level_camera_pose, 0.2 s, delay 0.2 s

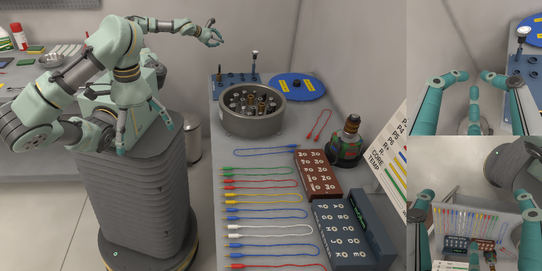R -177 474 621, 0 100 0, 34 0 94, 142, tips 0 -82 147, 71 41 147, -71 41 147. L 76 673 1690, 77 49 41, 54 -15 -83, 25, tips 0 21 146, 17 -10 145, -18 -10 145. Base. Camera 1707, -2 63 78, 100 2 0
R456618405500600500534500594142t500500500i500500500m500500500 L519668672577549541554485417025t500500500i500500500m500500500 B500500500

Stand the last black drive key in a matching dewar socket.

L518670667557573537567484427028t500501501i502499501m498498500
